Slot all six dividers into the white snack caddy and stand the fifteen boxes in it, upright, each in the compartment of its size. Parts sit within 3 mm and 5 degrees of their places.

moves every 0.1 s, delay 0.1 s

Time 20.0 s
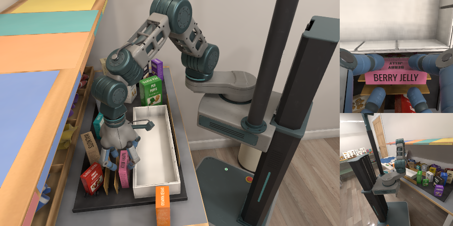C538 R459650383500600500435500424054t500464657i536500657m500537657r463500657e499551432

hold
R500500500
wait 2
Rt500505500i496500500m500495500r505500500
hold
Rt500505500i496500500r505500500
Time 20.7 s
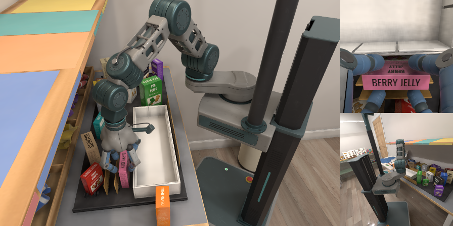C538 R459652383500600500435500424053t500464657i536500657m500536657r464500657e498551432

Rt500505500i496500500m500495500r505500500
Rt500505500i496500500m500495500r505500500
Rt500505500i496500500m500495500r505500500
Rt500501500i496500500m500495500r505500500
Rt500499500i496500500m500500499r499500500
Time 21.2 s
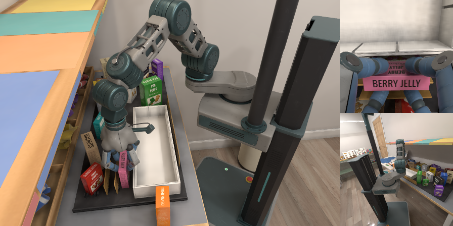C538 R459652383500600500435500424038t500472658i529500658m500528658r471500658e498551432

Rt500504498i496500498m500495498r506500498
Rt500511496i488500495m500487495r514500494
Rt500515494i481500491m500479491r522500490
Rt500514494i480500491m500479491r522500490
hold
Rm500481491
hold
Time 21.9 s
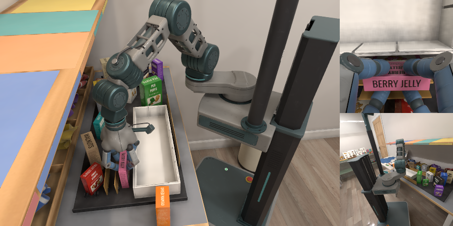C538 R459652383500600500435500424033t500474657i527500656m500526657r474500657e498551432

R501498500i482500492
R501491499501499500500
R502483496
R503480488
R504481478500501500500
R504486463499506501500
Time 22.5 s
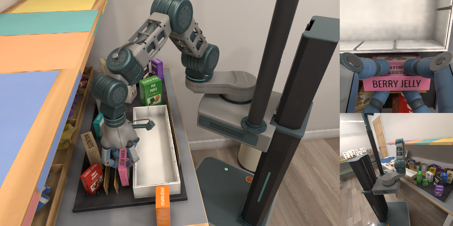C538 R460646381500600500436500423033t500474657i527500656m500526657r474500657e500550432

R503493452499512503500
R501499447498519503500
R500502447497525503500
R500504454496529502500
R502507460496531500500
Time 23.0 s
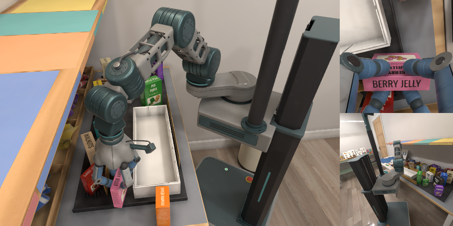C538 R460643355496600498416496447033t500474657i527500656m500526657r474500657e501557412

R503511470497532498500
R504515478499530497500
R504518490501525497500
R503518498503519497500
R501514502502510498500e496511496
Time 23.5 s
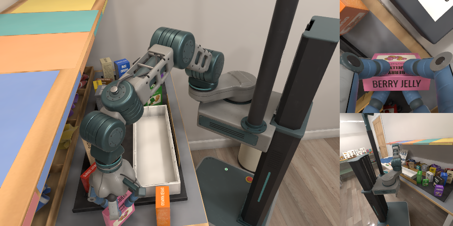C538 R462650343499600499400499495033t500474657i527500656m500526657r474500657e500565402

R500510501
hold
hold
hold
R500500501
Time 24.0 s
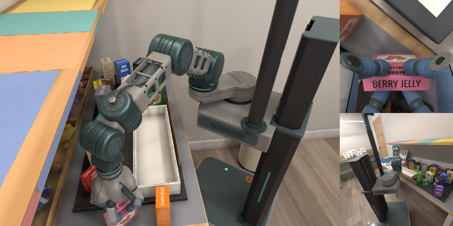C538 R462654343500600500400500500033t500474657i527500656m500526657r474500657e499567401

hold
Rt500506498i491499496m500490496r510499496
Rt500501500i501500500m500501500r499500500
R500500500500501500500t500498500i502500500m500502500r498500500
Rt500496500i504500500m500504500r496500500
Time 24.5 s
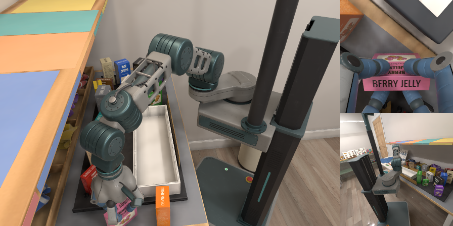C538 R462654343500600500400500500035t500473657i528500657m500527657r472500657e499567402

Rt500492500i508500500m500508500r492500500
Rt500491500i509500500m500509500r492500500
Rm500507500
Rt500498500i502500500m500503500r498500500
R500495500
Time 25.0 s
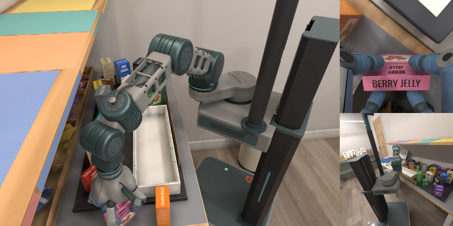C538 R462654343500600500400500501054t500463657i537500657m500537657r464500657e499567402

R500487500
R500483500
R501484500i499500501
R500489500
R500494501
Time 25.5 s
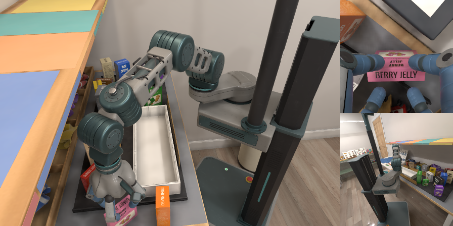C538 R462647343500600500400500501054t500464657i536500657m500537657r464500657e500564402

hold
hold
hold
R501497509500502500500t500505500i494500500m500495500r506500500
R502494521501506500500t500511500i488500500m500489500r512500500
R504492536501510499500t500511500i487500500r512500500
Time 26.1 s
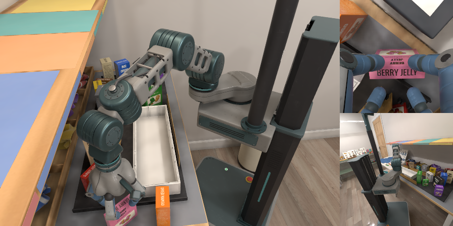C538 R463647344500600500400500502052t500465657i535500658m500536657r465500657e500563404

R506494545501512499500t500510500i494500500m500489500r510500500
R507497550501513499500t500504500i495500500m500496500r505500500
R508500551501514499500t500503500m500496500r503500500
R508503551501514499500t500502499i494500498m500497499r504500498
R508505552501514499500t500506498i490500496m500492497r509500496
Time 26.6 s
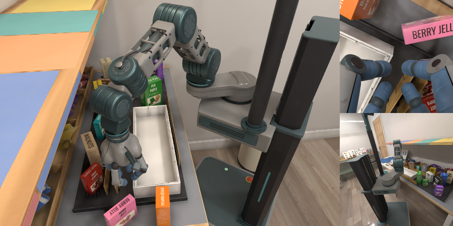C538 R466645369501600501403501526027t500478657i523500658m500524657r478500657e503549425

R508506552500513499500t500501500i497500499m500499500r502500499
R508506552500513500500t500503499i495500498m500495498r505500498
R508506551500513500500t500497501i505500502m500502502r495500502
R509506550500513500500t500498501r496500502
R509506548500513500500m500503502
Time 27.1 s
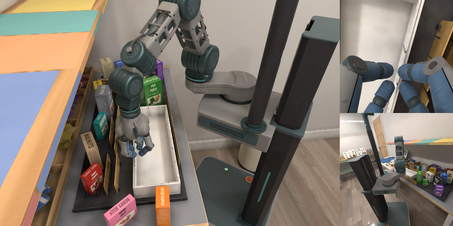C538 R470648394501600501411501546019t500481656i517500655m500519656r483500655e506543441

R508505544500512501500
R506504534500509501500
R504503524500506500500
R502502512
hold
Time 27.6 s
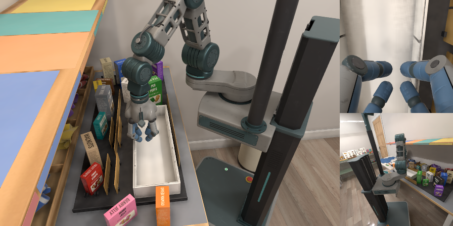C538 R473650413500600500421500562024t500479657i521500657m500521657r479500657e511538454

hold
R500510500
R499520501
R496520500
R493512499
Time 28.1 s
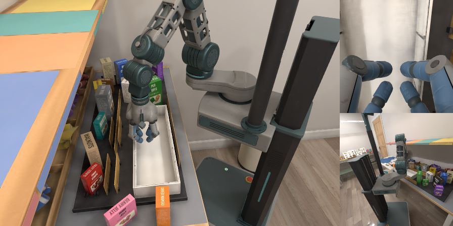C538 R474655415500600500422500562024t500479657i521500657m500521657r479500657e509539453

R491505499
R490501499
R488500499
R486500498
R486501499i503500501m500503501
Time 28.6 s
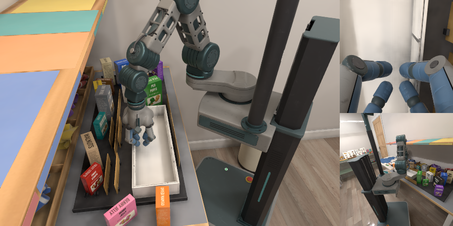C538 R470658414501600500421500562022t500479657i519500656m500519657r479500657e505542450

R488501499i504500502
R492500499i505500502m500504501
Ri505500502m500505502
Ri506500502
Rm500506502
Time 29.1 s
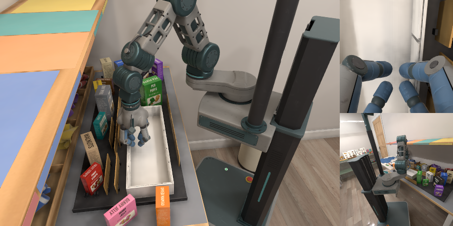C538 R466658414500600500421500562022t500479657i519500656m500519656r479500657e503543449

Ri507500502
R500499500i507500503
R504496501i507500503m500507502
R505490501i507500503m500506502
R505483502i503500501m500501501
R507479506499500501500i498500499m500497499
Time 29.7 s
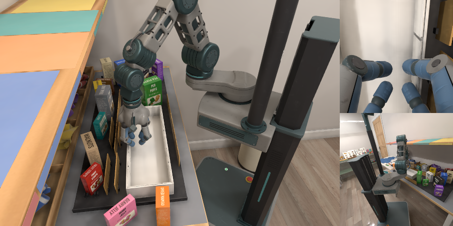C538 R467654414500600500422500562028t500479657i526500659m500526659r479500657e506541452

R514481515499500502500i496500498m500496499
R523486525498500503500i496500498
R532492533498499503500i497500499
R535497536498497502500
R532499533499497501500e525495537
